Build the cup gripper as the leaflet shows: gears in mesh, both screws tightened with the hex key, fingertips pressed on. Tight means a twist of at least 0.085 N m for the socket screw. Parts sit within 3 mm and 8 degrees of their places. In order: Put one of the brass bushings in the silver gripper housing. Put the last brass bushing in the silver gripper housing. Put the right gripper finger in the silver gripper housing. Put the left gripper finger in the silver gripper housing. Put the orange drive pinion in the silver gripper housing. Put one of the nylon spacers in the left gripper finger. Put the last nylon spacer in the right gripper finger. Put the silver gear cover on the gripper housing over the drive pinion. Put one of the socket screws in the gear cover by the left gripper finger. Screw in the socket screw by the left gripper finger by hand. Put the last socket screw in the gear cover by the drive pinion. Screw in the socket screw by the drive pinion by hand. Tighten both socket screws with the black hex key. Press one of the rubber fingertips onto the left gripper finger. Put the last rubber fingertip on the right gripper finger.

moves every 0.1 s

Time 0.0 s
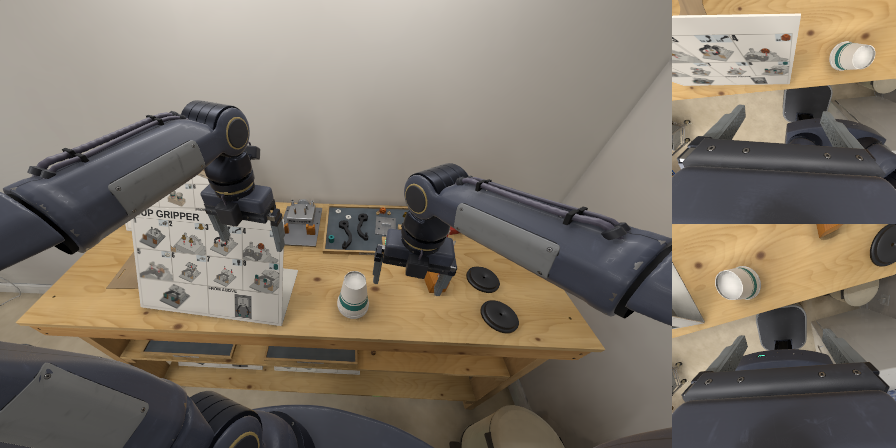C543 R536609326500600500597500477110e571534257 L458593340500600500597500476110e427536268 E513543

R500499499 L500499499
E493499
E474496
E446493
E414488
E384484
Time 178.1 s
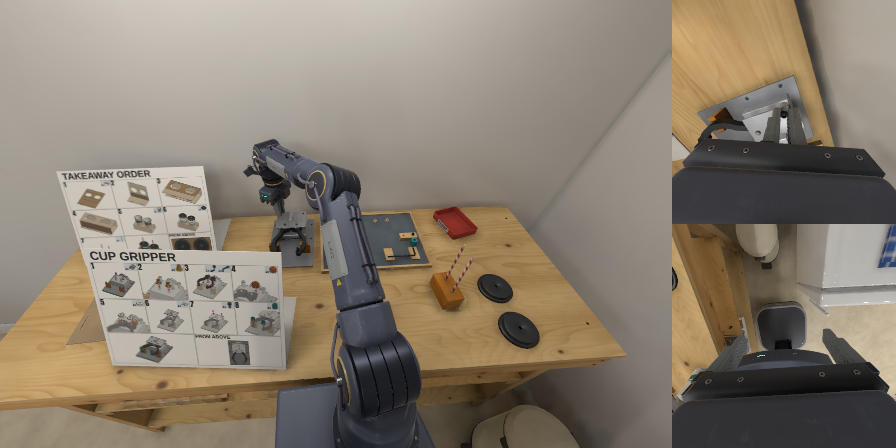C545 R602609229500600500510500401110e549533173 L451651418500600499546501589009e499579357 E584545

L499500499500550499500
L499500499500556499500
L500500499500556500500
L500500499501556500500
L500500500500556499500
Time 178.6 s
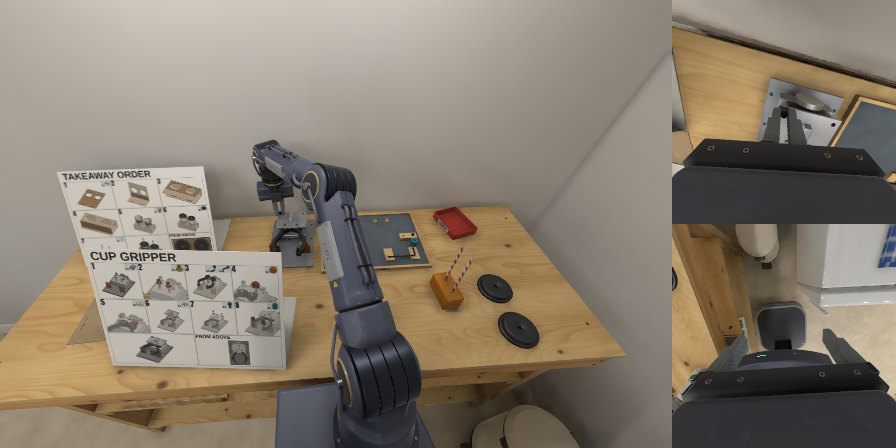C545 R602609229500600500510500401110e549533173 L451651418500600499598500522009e496577356 E584545

L500500500500557499500
L501499500500557500500
L501499499500556500500
L501499499500557499500
L501499499500556499500
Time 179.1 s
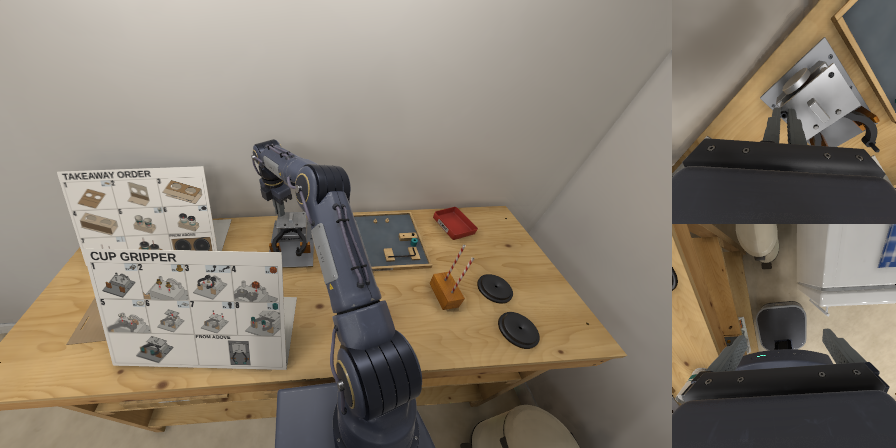C545 R602609229500600500510500401110e550533173 L451651418500600499570499429009e493576354 E584545

L501499499500556499500
L501499499500555499500
L501499499500544499508
L501499499500523499500
hold
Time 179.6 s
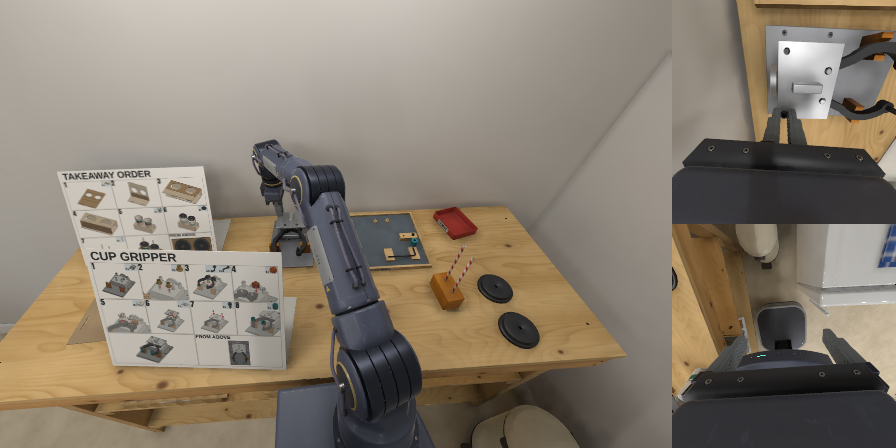C545 R602609229500600500510500401110e549533173 L451651418500600499498499400009e491575353 E584545

hold
hold
hold
L500499499501488500500
L500499499501467501500
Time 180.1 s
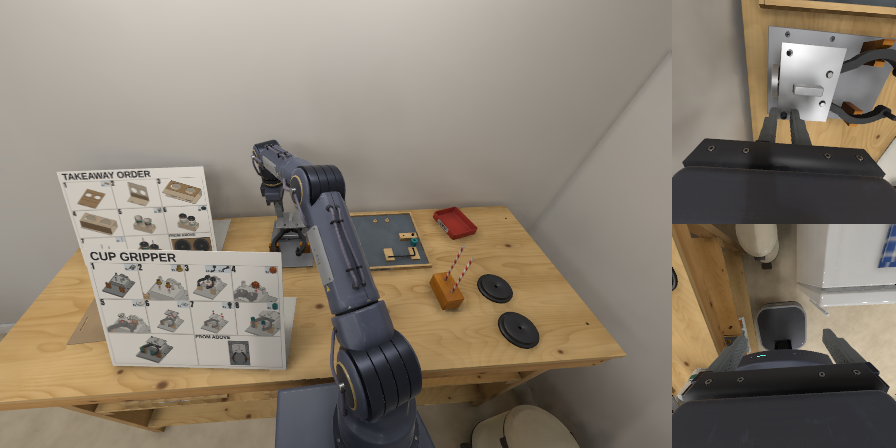C545 R602609229500600500510500401110e549533173 L452651418500600499509499400017e491575353 E584545

L500499499500450501500
L500499499500443500500
L500500498500442500500
L500499499500443500500
L500499499500444500500e508506505
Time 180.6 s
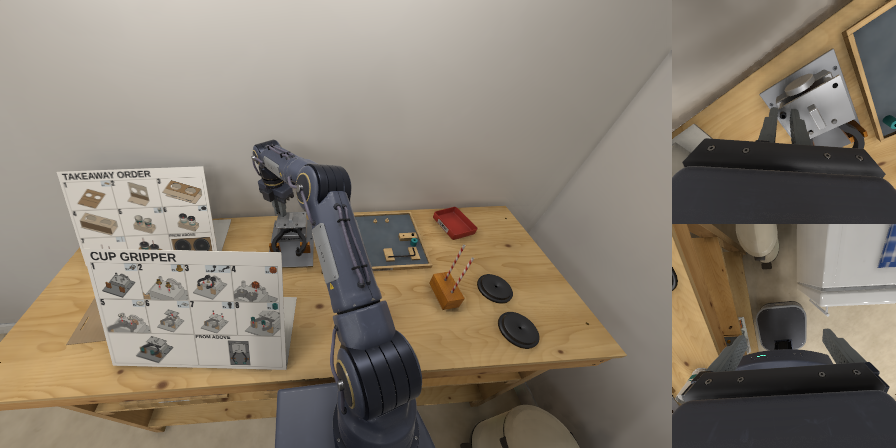C545 R602609229500600500510500401110e549533173 L452651418500600499588499453017e494576355 E584545

L499499499500444500500
L500499499500445500500
L500499499500444501500
L500499499500444501500
L500499499500443500500
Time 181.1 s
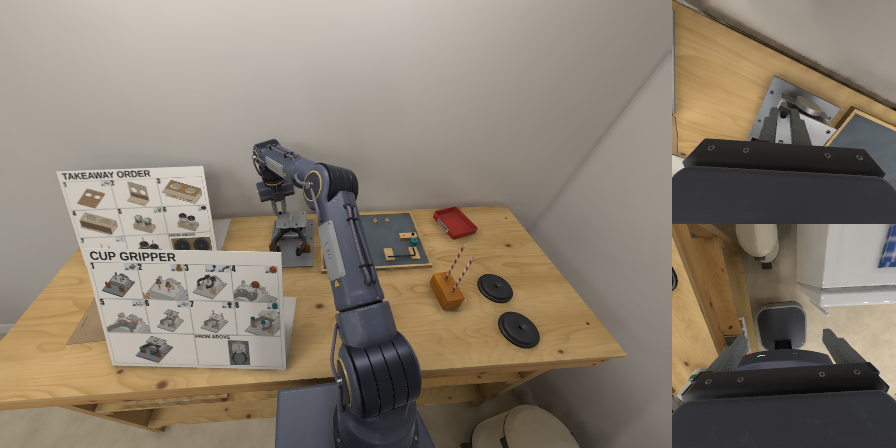C545 R602608229500600500510500401110e549533173 L451651418500600499592501538017e497577356 E584545

L499499499500443500500
L499500499500443500500
L500500499500456500500
L500499499500477500500
hold
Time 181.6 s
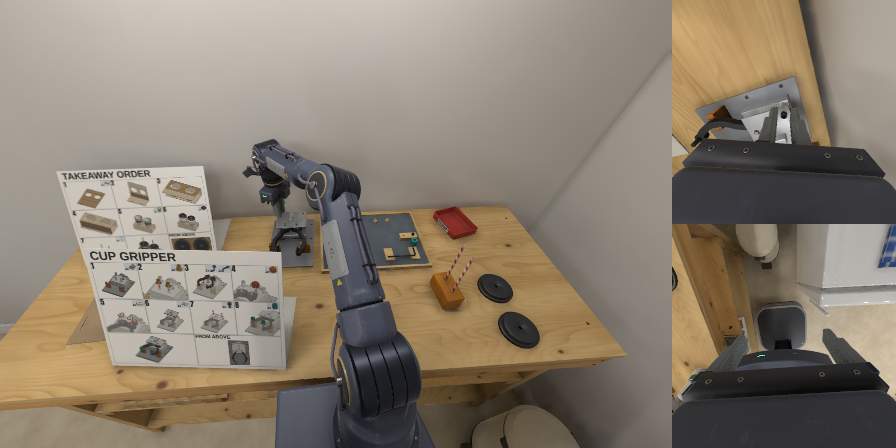C545 R602608229500600500510500401110e549533173 L451651418500600499536501593017e499579358 E584545

hold
L500499498501500500500
hold
L500499499
hold
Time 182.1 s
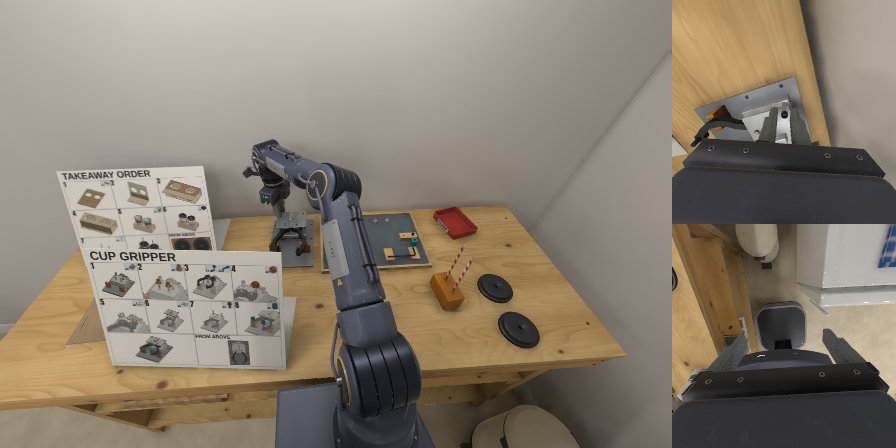C545 R602608229500600500510500401110e549533173 L451651418500600500536500593017e499578357 E584545

L500499500500500500497
L500499499
hold
hold
L500499499500500500497
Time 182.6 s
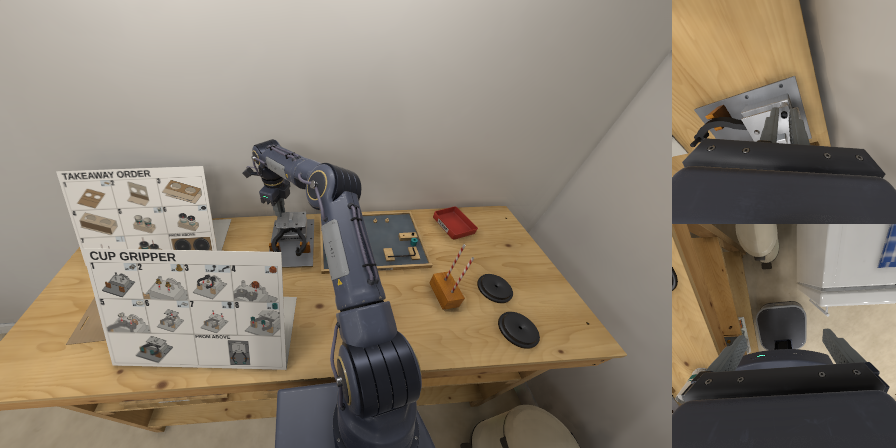C545 R602608229500600500510500401110e549533173 L451651418500600500536500593011e499578357 E584545

hold
L499499499500500500497
hold
hold
hold
L499499499500512500500
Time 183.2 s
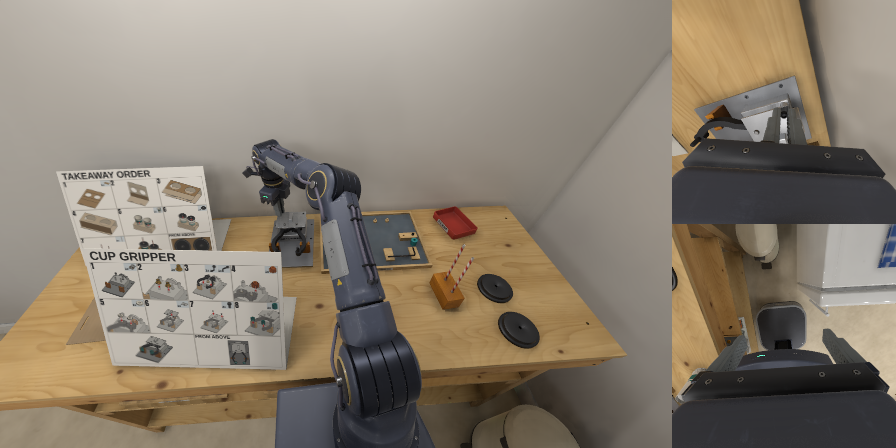C545 R602608229500600500510500401110e549533173 L451651418500600500536500593009e499579357 E584545

L499499499500533500500
L499499500500549500500
L499499500501556500500
L499499500501557500500
L499499499501556500500
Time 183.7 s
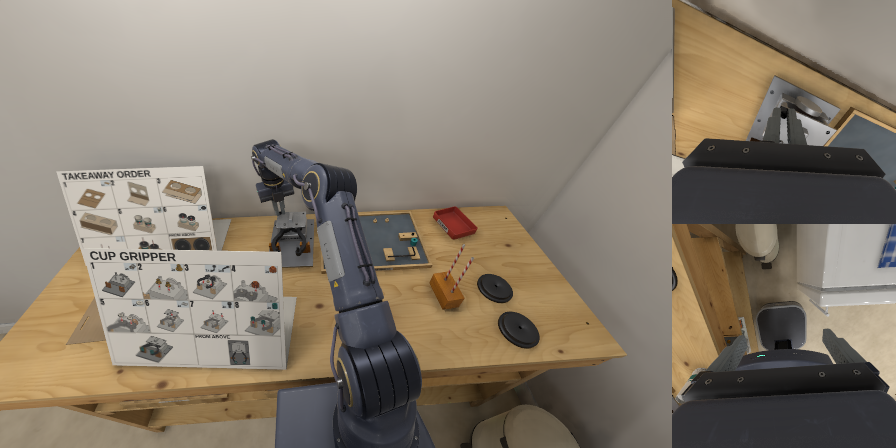C545 R602608229500600500510500401110e549533173 L451651418500600500595500531009e496577356 E584545

L499499499500556500500
L499499499500556500500
L499499499500556500500
L500499499501557500500
L500499498501557500500
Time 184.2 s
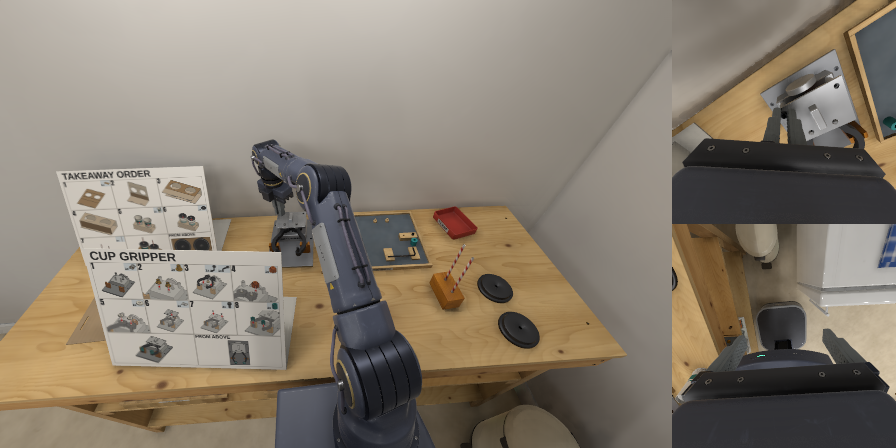C545 R602608229500600500510500401110e549533173 L451651418500600500578500437009e494576355 E584545

L500499498501556500500
L500499498500557500500
L500499499500556500500
L500499499500545500508
L500499499500523500500
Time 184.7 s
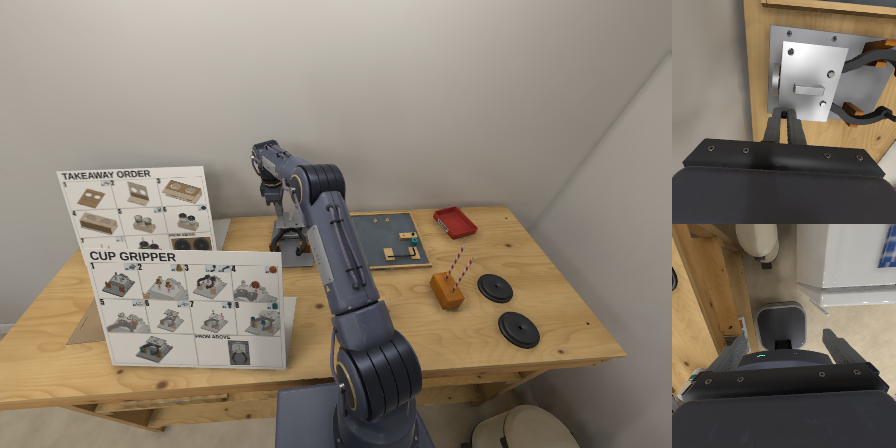C545 R602608229500600500510500401110e549533173 L451651418500600500500500400009e491575353 E584545

L500499499500507500500
hold
L500499498500488500500
L501499498500466500500
L501499499500450500500
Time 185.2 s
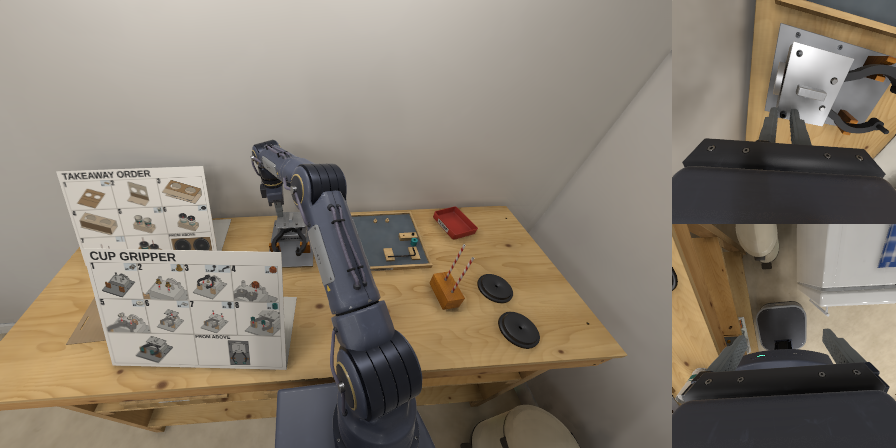C545 R602608229500600500510500401110e549533173 L451651418500600500527500404017e491574353 E584545

L501499500500445500500
L500500499500444500500
L500500499500444500500e509504505
L500499499500444500500
L500499499500444500500
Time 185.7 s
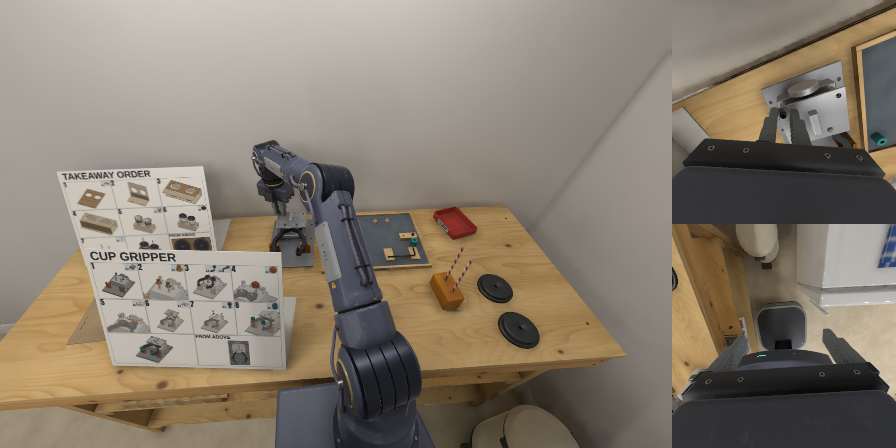C545 R602609229500600500510500401110e549533173 L452651418500600500596500470017e495576355 E584545

L500499499500443500500
L500499499500443500500
L500499499500443500500
L500499499500444500500
L500499499500443500500
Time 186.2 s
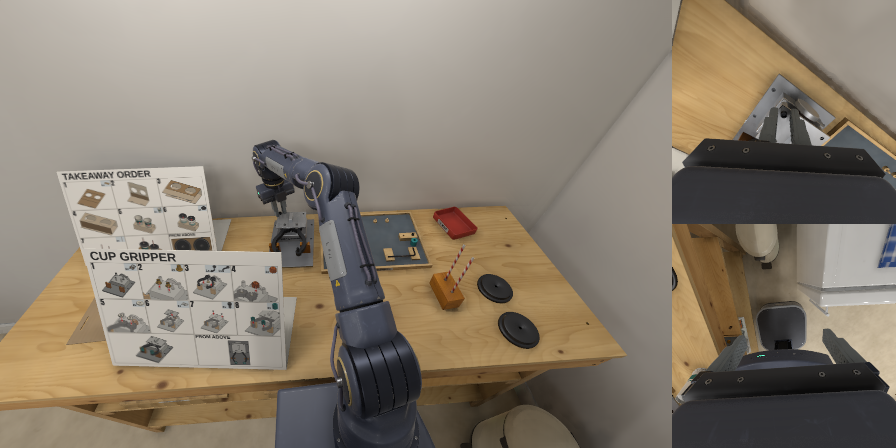C545 R602609229500600500510500401110e549533173 L451651418500600500583500556017e498577357 E584545

L500499499500443500500
L500499499500455500500
L500499499500476500500
hold
hold
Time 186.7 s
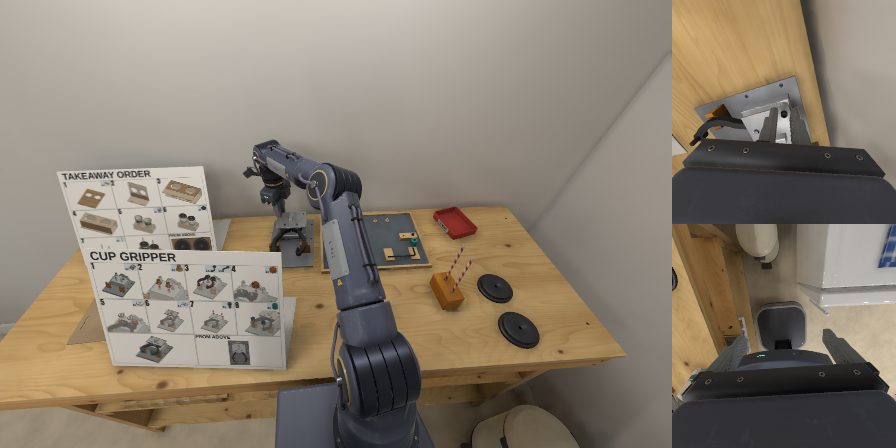C545 R602609229500600500510500401110e549533173 L451651418500600499535501594017e499578357 E584545

hold
L499499499500501500497
hold
hold
hold
L500499499500500500497
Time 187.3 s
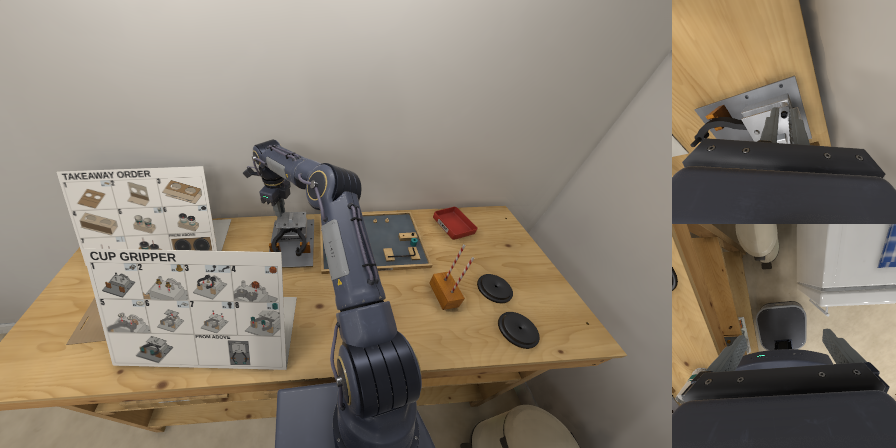C545 R602609229500600500510500401110e549533173 L451651418500600499536501593014e499579357 E584545

hold
L500499499500500500497
hold
hold
hold
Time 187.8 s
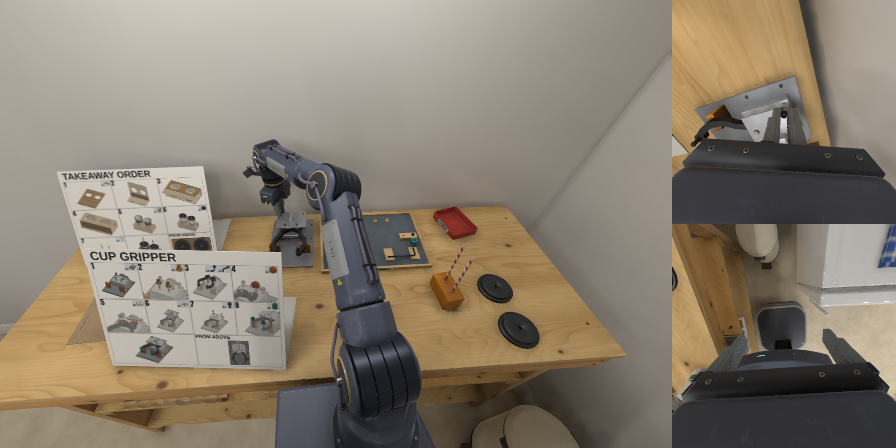C545 R602609229500600500510500401110e549533173 L451651418500600499536501593009e499579357 E584545

L500499498500512500500
L500499498500533500500
L500499499500549499500
L500499499500555499500
L500499499500556499500
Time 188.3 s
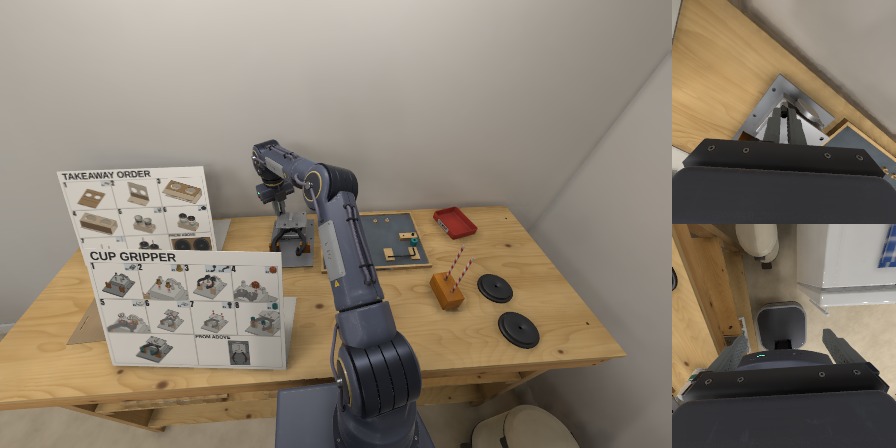C545 R602609229500600500510500401110e549533173 L451651418500600499588500548009e497578357 E584545

L500499499500556500500
L500499499500556500500
L500499499500556499500
L500499499500556499500
L500500499500556499500
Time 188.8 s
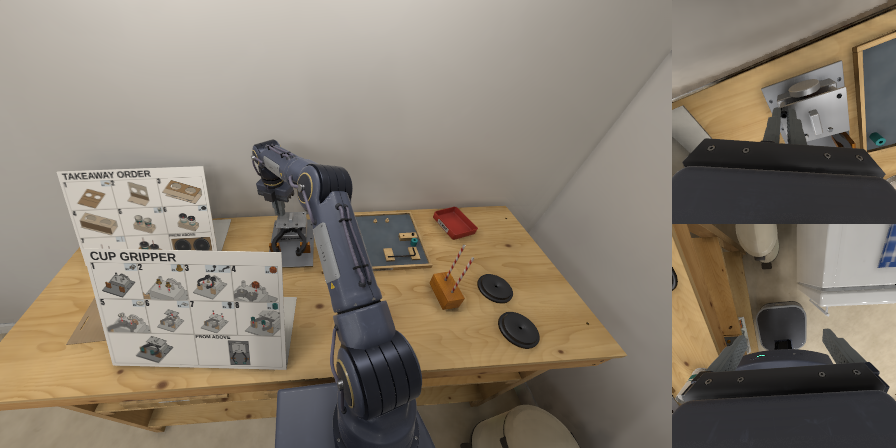C545 R602609229500600500510500401110e549533173 L451651418500600499589499454009e494576355 E584545

L501500499501556500500
L501500499501557499500
L501500499500557499500
L501500499499557500500
L501500499500544500508e499501500
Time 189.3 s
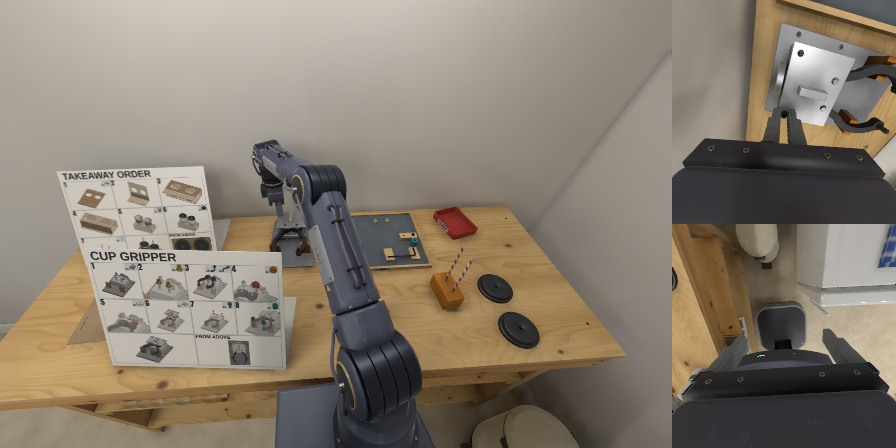C545 R602609229500600500510500401110e549533173 L451651418499600499510499400009e492575353 E584545

L501500499500523499500
hold
hold
L500498499501488500500
L499498499500467501500
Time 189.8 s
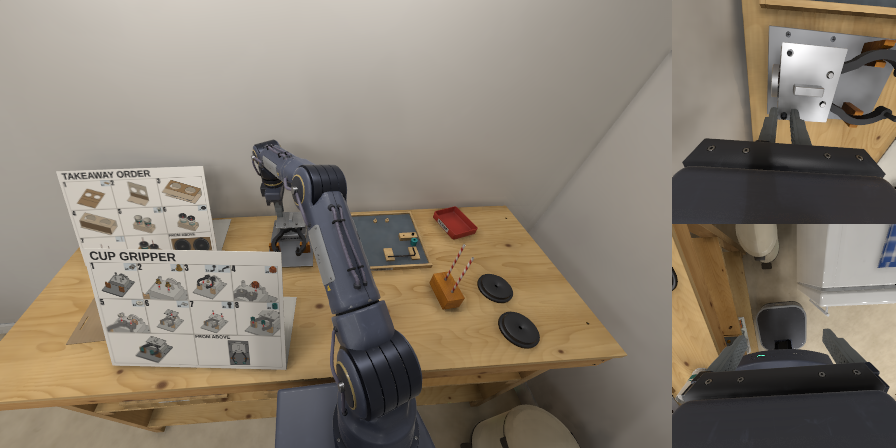C545 R602608229500600500510500401110e549533173 L452651418500600500509499400017e492575354 E584545

L500499499500450501500
L500500498500444500500
L500499499501443500500
L499498499500444500500
L500499499500443500500
